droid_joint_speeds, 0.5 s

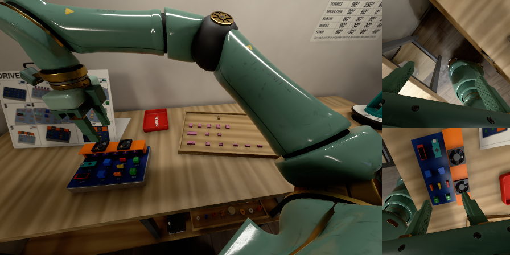R joints 128 10 -99 76 -102 113 -31, 533 -17 192, 1 0 -100, 85 -53 1, 54. L joints 146 64 -107 103 164 -137 91, 452 359 236, 0 0 -100, 0 -100 0, 110. Torso joints 229. Base. Head -38 40. Camera 182 -52 412, 61 -47 -64, -61 -79 0

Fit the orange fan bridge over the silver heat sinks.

[0.04, 0.14, 0.14, 0.49, 0.04, -0.02, 0.39, 0.27, 0.00, 0.00, 0.00, 0.00, 0.00, 0.00, 0.00, 0.00, 0.000, 0.000, 0.000, 0.000, 0.00, 0.00]
